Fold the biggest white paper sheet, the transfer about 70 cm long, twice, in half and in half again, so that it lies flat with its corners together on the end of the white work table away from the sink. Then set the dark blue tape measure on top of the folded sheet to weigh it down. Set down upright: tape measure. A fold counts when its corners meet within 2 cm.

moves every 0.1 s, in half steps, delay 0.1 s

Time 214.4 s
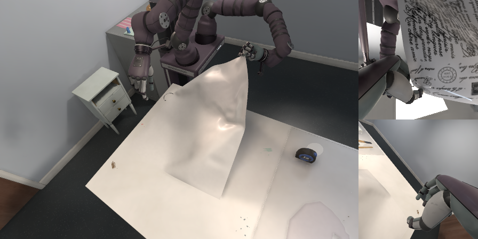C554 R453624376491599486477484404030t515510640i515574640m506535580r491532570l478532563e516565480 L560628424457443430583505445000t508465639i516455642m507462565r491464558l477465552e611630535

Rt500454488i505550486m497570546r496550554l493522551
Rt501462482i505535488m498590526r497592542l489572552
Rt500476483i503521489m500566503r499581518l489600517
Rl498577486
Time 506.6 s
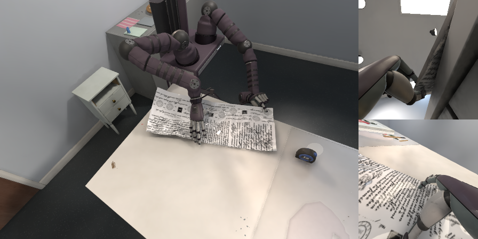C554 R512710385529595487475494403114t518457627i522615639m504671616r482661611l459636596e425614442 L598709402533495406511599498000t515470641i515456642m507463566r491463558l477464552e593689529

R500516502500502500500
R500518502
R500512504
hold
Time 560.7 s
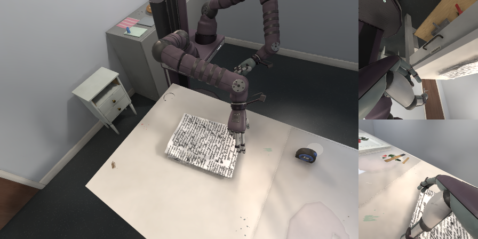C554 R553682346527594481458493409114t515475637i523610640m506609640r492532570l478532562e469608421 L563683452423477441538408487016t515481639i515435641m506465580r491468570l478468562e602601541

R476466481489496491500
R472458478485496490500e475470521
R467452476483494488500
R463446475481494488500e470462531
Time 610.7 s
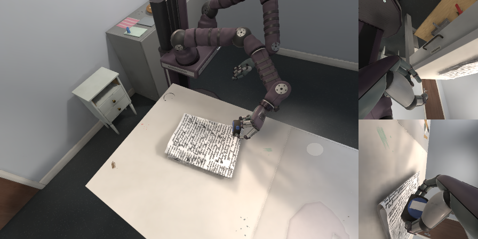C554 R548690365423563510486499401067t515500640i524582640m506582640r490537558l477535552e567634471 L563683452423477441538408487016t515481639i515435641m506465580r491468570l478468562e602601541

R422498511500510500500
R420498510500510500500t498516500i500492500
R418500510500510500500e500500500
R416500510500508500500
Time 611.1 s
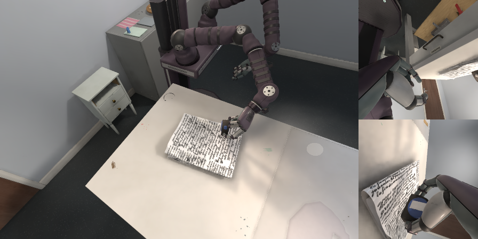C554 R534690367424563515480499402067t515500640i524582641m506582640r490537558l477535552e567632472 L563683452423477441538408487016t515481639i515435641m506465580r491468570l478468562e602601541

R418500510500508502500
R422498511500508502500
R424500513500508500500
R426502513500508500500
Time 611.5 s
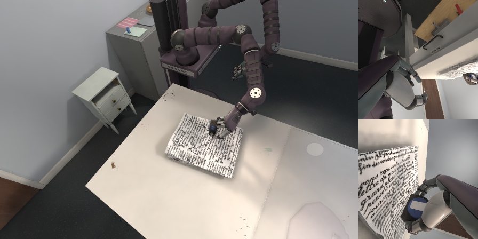C554 R520691368424563519475499403067t514500640i524582641m506582640r490537558l477535552e567631472 L563683452423477441538408487016t515481639i515435641m506465580r491468570l478468562e602601541

R430502512500508500500
R436502510500508500500
R440502513498506500500
R440502515498506500500
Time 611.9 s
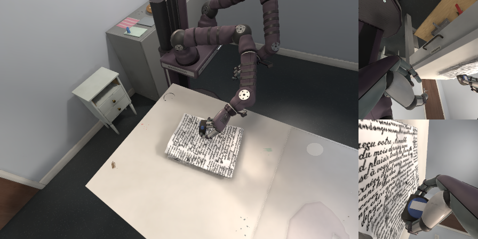C554 R508692370426563523470499405067t514500640i524582641m506582640r490537558l477535552e566630471 L563683452423477441538408487016t515481639i515435641m506465580r491468570l478468562e602601541

R442504515
R444506513500504502500t501516500
R448506512500504502500
R450506510500504500500
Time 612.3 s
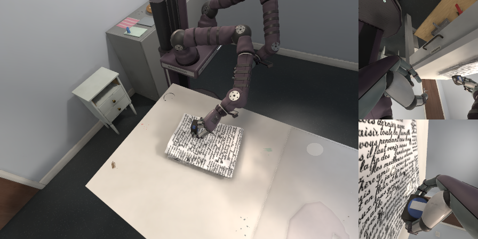C554 R497693373426563525467499406067t515500640i524582641m506582640r490537558l477535552e566630470 L563683452423477441538408487016t515481639i515435641m506465580r491468570l478468562e602601541

R454504511500504500500
R456504511500504500500
R463504509500504500500
R467504510
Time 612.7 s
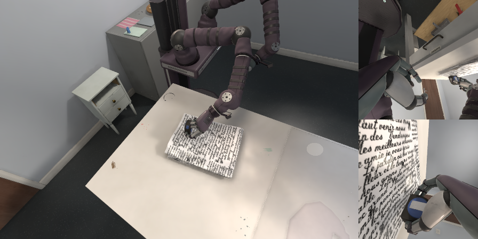C554 R489695374427563526465499406067t515500640i524582641m506581640r490537558l477535552e565631468 L563683452423477441538408487016t515481639i515435641m506465580r491468570l478468562e602601541

R477502507
hold
hold
hold
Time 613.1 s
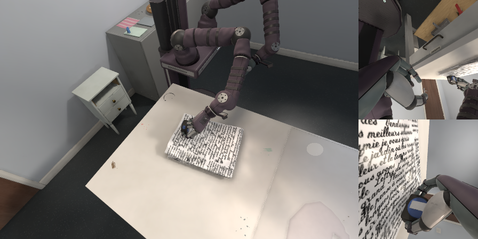C554 R486696375427563527464499407067t515500640i524582641m506581640r490537558l477535552e564631466 L563683452423477441538408487016t515481639i515435641m506465580r491468570l478468562e602601541

R500498502
R498502502
R498506504498502498500
R498510504
R498510504498500498500t499516500m500493499
R496512501498500498500
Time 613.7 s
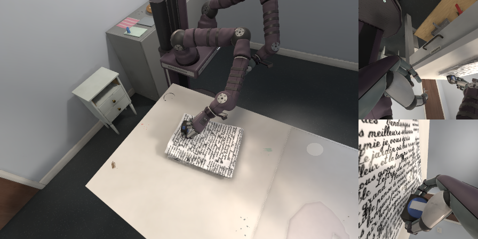C554 R485697375428564527463499407067t515500640i524582641m506581640r490537558l477535552e564631466 L563683452423477441538408487016t515481639i515435641m506465580r491468570l478468562e602601541

R496512503
R496512503498500498500
R498512504498500498500
R498510504498500498500
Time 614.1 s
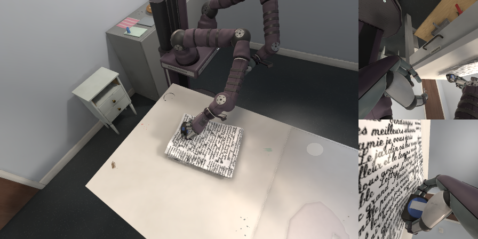C554 R485700375429565527463498407067t515500640i524582641m506582640r490537558l477535552e564633465 L563683452423477441538408487016t515481639i515435641m506465580r491468570l478468562e602601541

R498508504498500498500
R498506504
hold
R498500502
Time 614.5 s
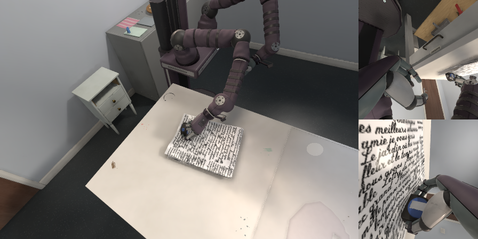C554 R485702375430566526463498407067t515500640i524582641m506582640r490537558l477535552e564633465 L563683452423477441538408487016t515481639i515435641m506465580r491468570l478468562e602601541

hold
hold
Ri498491498
hold
R500494504
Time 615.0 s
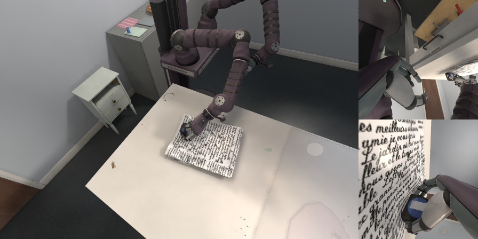C554 R484702375430566526463498407067t515500640i524582641m506582640r490537558l477535552e564634465 L563683452423477441538408487016t515481639i515435641m506465580r491468570l478468562e602601541

R500490504
R501482504
R501478504
R501476506
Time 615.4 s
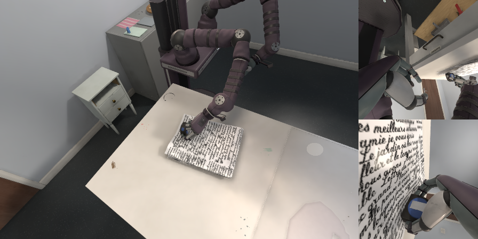C554 R484701375430566526463498407067t515500640i523582640m506582640r490537558l477535552e564633465 L563683452423477441538408487016t515481639i515435641m506465580r491468570l478468562e602601541

R501480512
R500482518
R501486526
R504488533
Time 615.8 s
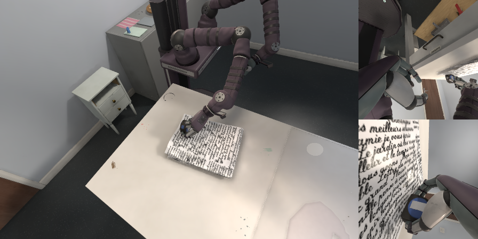C554 R485698378430566526463498407067t515500640i523582640m506582640r490537558l477535552e565630468 L563683452423477441538408487016t515481639i515435641m506465580r491468570l478468562e602601541

R505492539
R505496539
R505500539
R506502537
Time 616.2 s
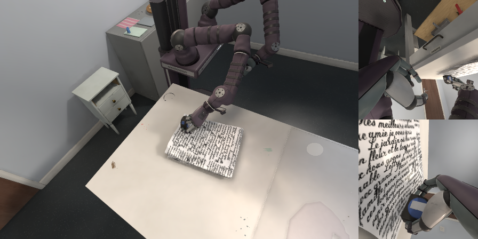C554 R486697384430566526463498407067t515500640i523582640m506582640r490537558l477535552e567629474 L563683452423477441538408487016t515481639i515435641m506465580r491468570l478468562e602601541

R504506531
R501508524
R500512514
R501516510
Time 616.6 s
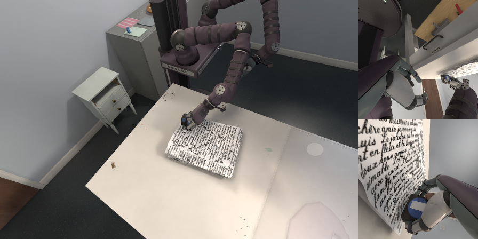C554 R486699388430566526464498407067t515500640i523582640m506582640r490537558l477535552e568629477 L563683452423477441538408487016t515481639i515435641m506465580r491468570l478468562e602601541

R499518506
R500518504
hold
R500504502
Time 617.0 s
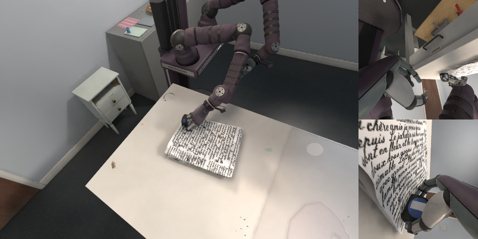C554 R486702389430566526463498407067t515500640i523582640m506582640r490537558l477535552e568631477 L563683452423477441538408487016t515481639i515435641m506465580r491468570l478468562e602601541

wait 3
R498498502
R498500502
R498500500
R498498498
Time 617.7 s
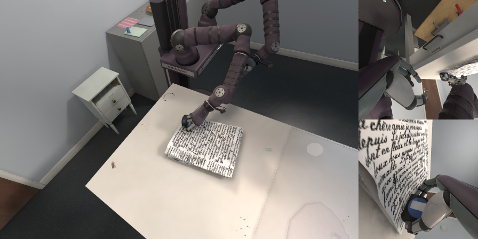C554 R486703389430566526463498407067t515500640i523582640m506582640r490537558l477535552e568632477 L563683452423477441538408487016t515481639i515435641m506465580r491468570l478468562e602601541

R497496496
R497496494
R497498494
R497498494
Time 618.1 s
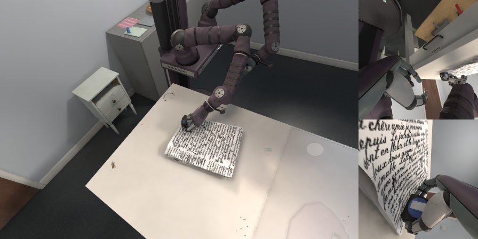C554 R486703388430566526463498407067t515500640i523582640m506582640r490537558l477535552e568632476 L563683452423477441538408487016t515481639i515435641m506465580r491468570l478468562e602601541

hold
R496496498
Re500506498
hold
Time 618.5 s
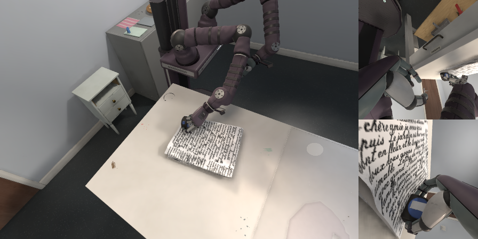C554 R485703387430566526463498407067t515500640i523582640m506582640r490537558l477535552e568633475 L563683452423477441538408487016t515481639i515435641m506465580r491468570l478468562e602601541

hold
hold
hold
R501498506
R501498510
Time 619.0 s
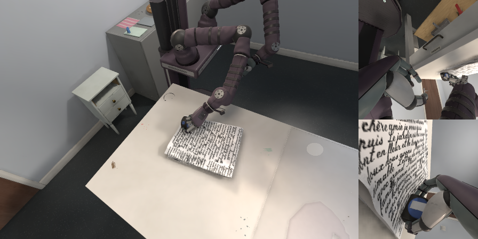C554 R485703387430566526463498407067t515500640i523582640m506582640r490537558l477535552e568633475 L563683452423477441538408487016t515481639i515435641m506465580r491468570l478468562e602601541

R503498512
R501498512
R501500510
R501502506
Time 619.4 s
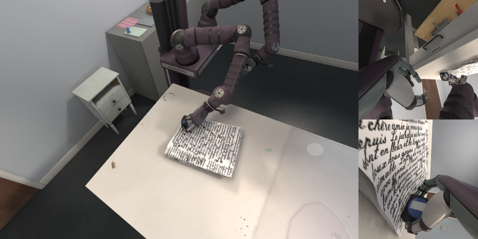C554 R486704388430566526463498407067t515500640i523582640m506582640r490537558l477535552e568633476 L563683452423477441538408487016t515481639i515435641m506465580r491468570l478468562e602601541

hold
R500500502
R500500502
hold
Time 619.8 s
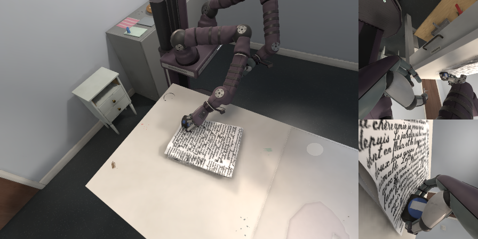C554 R486704389430566526463498407067t515500640i523582640m506582640r490537558l477535552e568634477 L563683452423477441538408487016t515481639i515435641m506465580r491468570l478468562e602601541

hold
hold
R500498502502500500500
R502500502502500502500
R502502502
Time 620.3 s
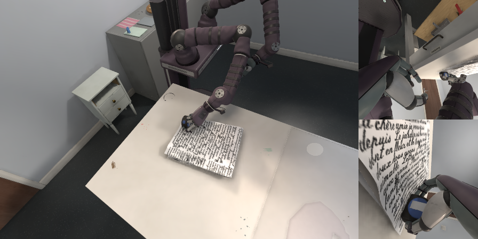C554 R486705389429566527463499407067t515500640i523582640m506582640r490537558l477535552e568634476 L563683452423477441538408487016t515481639i515435641m506465580r491468570l478468562e602601541

R502502502
R498500500
R498500498
R497500496
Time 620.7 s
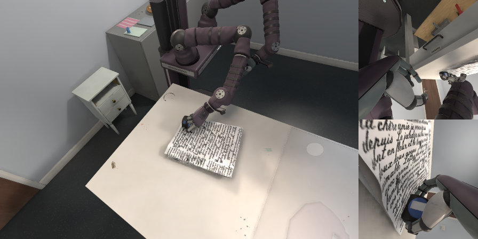C554 R486705389429565527463498407067t514500640i523582640m506582640r490537558l477535552e568635476 L563683452423477441538408487016t515481639i515435641m506465580r491468570l478468562e602601541

R499500496i500492500
R497498494
R497498494
hold
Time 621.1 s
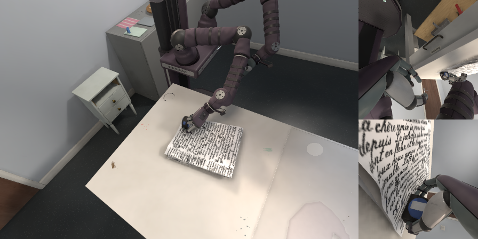C554 R486705387429565527463498407067t513500640i524582641m506582640r490537558l477535552e568635475 L563683452423477441538408487016t515481639i515435641m506465580r491468570l478468562e602601541

R499500496t502516499i499492499
hold
hold
hold
Rt503515500
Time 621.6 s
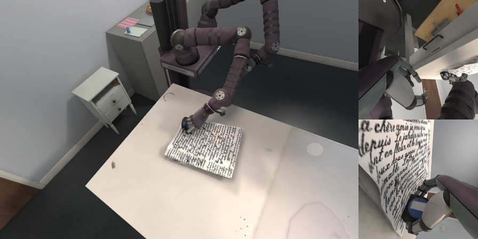C554 R486705387429565527463498407066t513500640i524582641m506582640r490537558l477535552e568635474 L563683452423477441538408487016t515481639i515435641m506465580r491468570l478468562e602601541

hold
hold
hold
hold
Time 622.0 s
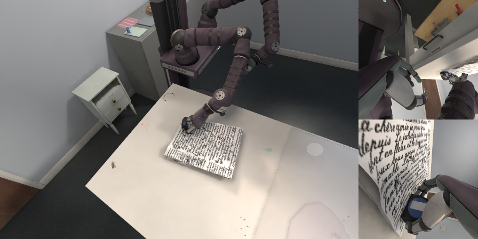C554 R486705387429565527463498407067t514500640i524582641m506582640r490537558l477535552e568635474 L563683452423477441538408487016t515481639i515435641m506465580r491468570l478468562e602601541

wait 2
R498500502
R498502502
hold
R498504502
R498504500
R498504498
R497502496
R497502494
R495504493
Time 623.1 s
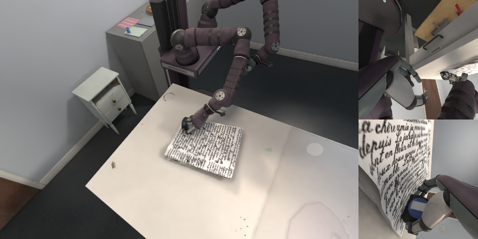C554 R486705386429565527463498407067t514500640i523581641m506582640r490537558l477535552e568635474 L563683453423477441538408487016t515481639i515435641m506465580r491468570l478468562e603601541

R495504493
R495504493
R497502494
Rt504516500i499492499m501493499
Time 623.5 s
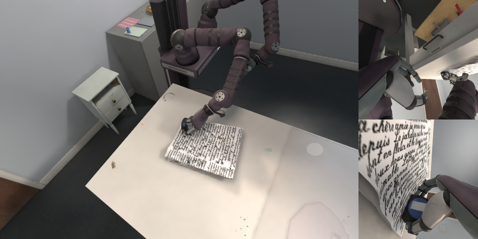C554 R485705385429565527463498407067t513500640i523581641m506581640r490537558l477535552e567636472 L563683453423477441538408487016t515481639i515435641m506465580r491468570l478468562e603601541

hold
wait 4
R500500502
R500498500
hold
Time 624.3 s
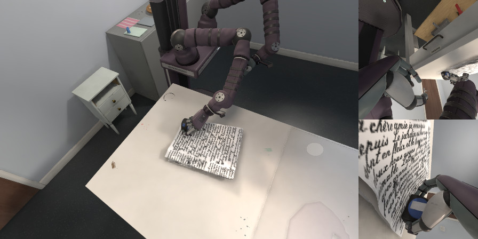C554 R485705384429565527463498407067t514500640i523581641m506581640r490537558l477535552e567636472 L563683452423477441538408487016t515481639i515435641m506465580r491468570l478468562e602601541

R500498500
R500498502500500500500
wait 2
R498500502t501508500i500496499m500496499
Rt499500500i500499500m500499500
Rt500498500i500502500m500502500
Rt500496500i500504500m500504500
Rt500490500i500511500m500512500r500498503l500499502
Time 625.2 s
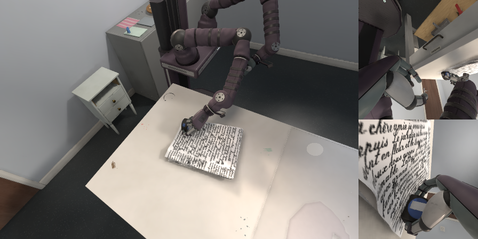C554 R485705384429565527463498407070t515498640i523583641m506583640r490537558l477535552e567635472 L563683452423477441538408487016t515481639i515435641m506465580r491468570l478468562e602601541

Rt500486499i500513500m500514500r500498506l501497506
Rt500492500m500510500r501498506l501497507
Rt500499500m500503500r501499507l501498507
Rr501498506
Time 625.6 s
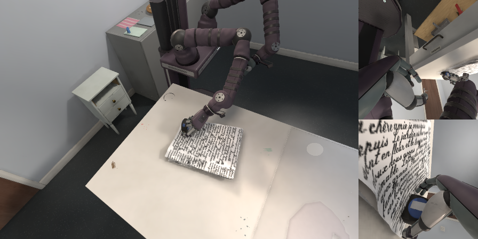C554 R485705384429565527463498407096t515485640i523596641m506597640r491534564l478532559e567635472 L563683452423477441538408487016t515481639i515435641m506465580r491468570l478468562e602601541

Rr500498505l500500503
hold
hold
R514488500
R531478498
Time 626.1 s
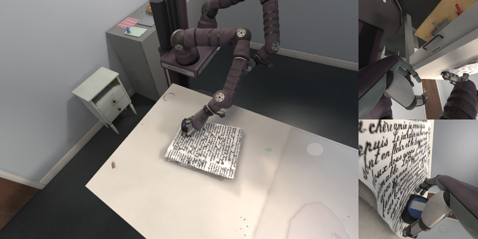C554 R485705384429565527463498407094t515488640i523597641m506596641r491532570l478532562e567635472 L563683452423477441538408487016t515481639i515435641m506465580r491468570l478468562e602601541

R543466493
R544460489
R538454487
R530450482500498500500
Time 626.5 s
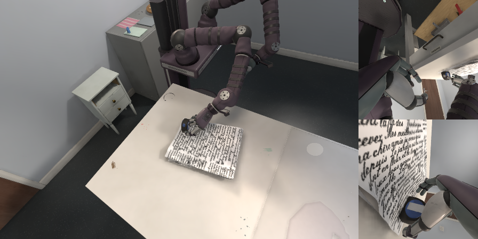C554 R491701383429565527463498407094t515488640i523597641m506596641r491532570l478532562e567633474 L563683452423477441538408487016t515481639i515435641m506465580r491468570l478468562e602601541

R515440478499494494500
R499434472496490485500
R487436462494486481500
R479446455493484479500
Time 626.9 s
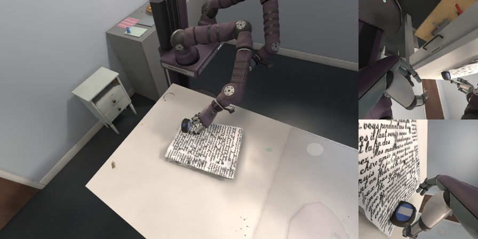C554 R495691378430567524466499406094t515488640i523597641m506596641r491532570l478532562e566625474 L563683452423477441538408487016t515481639i515435641m506465580r491468570l478468562e602601541

R478460451493484477500
R474470450493484477500
R474478450495484479500
R476484453494486481500
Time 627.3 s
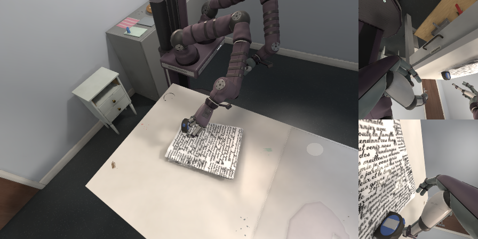C554 R492684368439578514476499403094t515488640i523597641m506596641r491532570l478532562e558609467 L563683452423477441538408487016t515481639i515435641m506465580r491468570l478468562e602601541

R479490455494488481500
R483492462496490483500
R489496476
hold
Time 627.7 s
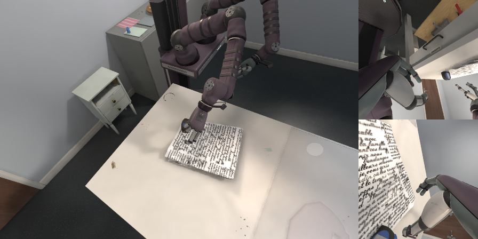C554 R489682359447584508483499401094t515488640i523597641m506596641r491532570l478532562e550602460 L563683452423477441538408487016t515481639i515435641m506465580r491468570l478468562e602601541

R498498500
hold
R498496502498500500500
hold
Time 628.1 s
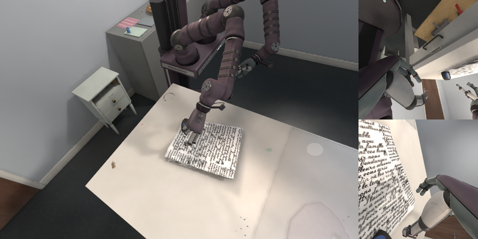C554 R488682358448585508484499401094t515488640i523597641m506596641r491532570l478532562e550602460 L563683452423477441538408487016t515481639i515435641m506465580r491468570l478468562e602601541

hold
R500498504
Rt500499500i499502500m500493499
Rt500495499i496506500m499471490
Rt501491499i494510500m499448467
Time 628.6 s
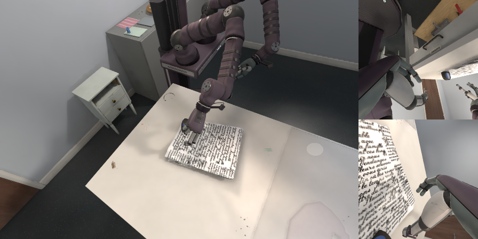C554 R488682358448585507484498401093t515487640i523598641m506591640r491532570l478532562e550602460 L563683452423477441538408487016t515481639i515435641m506465580r491468570l478468562e602601541

Rt500490498i493510500m500451453
Rt500493498m502472454
Rm501491477
Rm500497491
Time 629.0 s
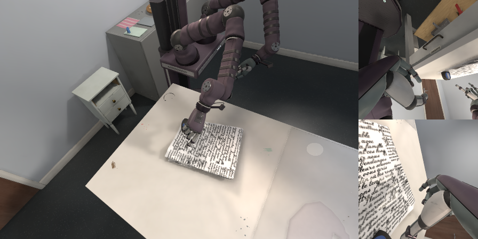C554 R488682358448585507484498401081t515476638i515609641m506536587r491532570l478532562e550602460 L563683452423477441538408487016t515481639i515435641m506465580r491468570l478468562e602601541

Rm500499495
hold
hold
R491498495500498496500t500513503i500492500
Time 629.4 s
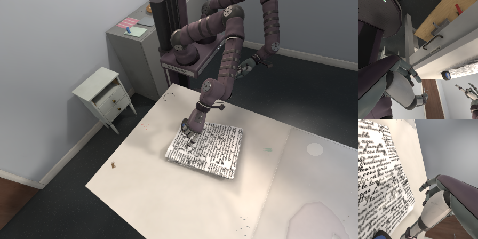C554 R488682358448585507484498401082t515475637i515609641m506535580r491532570l478532562e550602460 L563683452423477441538408487016t515481639i515435641m506465580r491468570l478468562e602601541

R479498487499494492500t500518503i500488500
R468498478499492488500t500516501
R465498476498490484500t500510500i500489500
R463500471498490482500t500509500i500489500
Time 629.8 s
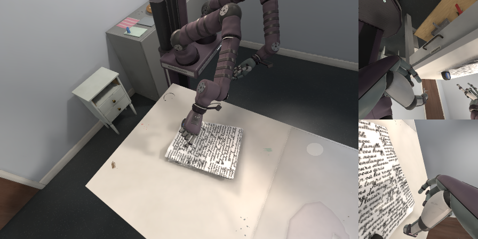C554 R485683356452587506487499401058t515493640i515597641m506535580r491532570l478532562e546598457 L563683452423477441538408487016t515481639i515435641m506465580r491468570l478468562e602601541

R459500471498490482500t500512500i500489500
R455502470498488480500t500511500i500489500
R455502472499488478500t500510500i500488500
R453504472499488478500t500507500i500488500
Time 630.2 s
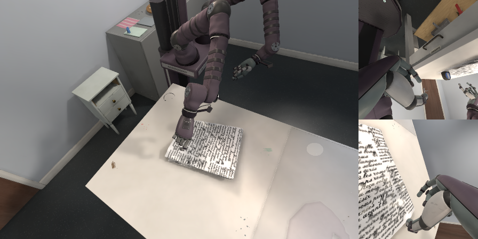C554 R478684350462592502494500400037t515506640i515583641m506535580r491532570l478532562e532590450 L563683452423477441538408487016t515481639i515435641m506465580r491468570l478468562e602601541

R455506472497486477500t500505500i500488500
R457510475497486477500t500503500i500493500
R456510478497486475500t500503500i500494500
R458516483499486476500t500505500i500496500
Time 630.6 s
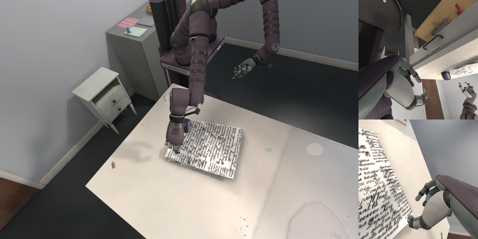C554 R471686344475597499502500400024t515513640i515569641m506535580r491532570l478532562e511582443 L563683452423477441538408487016t515481639i515435641m506465580r491468570l478468562e603601541

R460518483501486478500t500497500i500496499
R464524485501488478500t501504499i501491497m500500497r500500498l500500498
R467530488500488480500t500502499i500497499m500501500r500500501l500499500
R469534490500488480500t500509499i500494499m500500498r500500499l500500499
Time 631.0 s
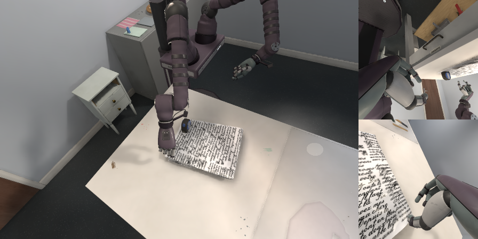C554 R465691341488599499510500400018t515515640i516562639m506535578r491532569l478532561e488581439 L563683452423477441538408487016t515481639i515435641m506465580r491468570l478468562e603601541

R473536491500488482500t500501500i500502501m500500502r500500501l500500501
R477534493502490484500i500504501
R482530498502492486500r500500501l500500501
R488520501
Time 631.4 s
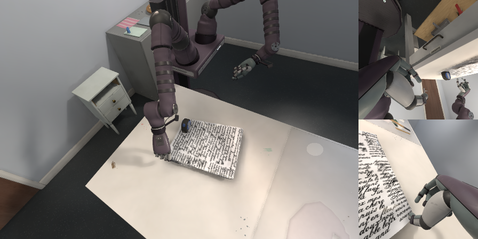C554 R461697339497600499517500401016t515518639i515564640m506535580r491532570l478532562e472585436 L563683452423477441538408487016t515481639i515435641m506465580r491468570l478468562e603601541

hold
R498500504498500498500
hold
R500498504
